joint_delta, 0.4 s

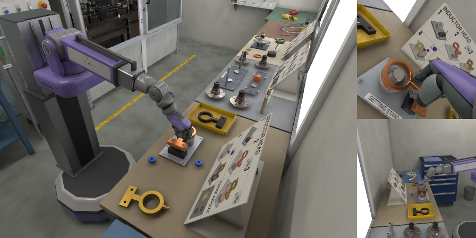R joints 1 82 61 -1 -45 -6, 699 -1 939, 1 -8 -100, 100 7 1, 15, tips 15 32 121, 23 63 123, 7 62 123, -8 28 65, -17 31 56. Torso joints 711. Camera 1012 -617 1594, -37 69 -62, 86 50 4

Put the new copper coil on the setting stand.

R500490502500510500485t505544472i497474489m497473484r500500498l500500501
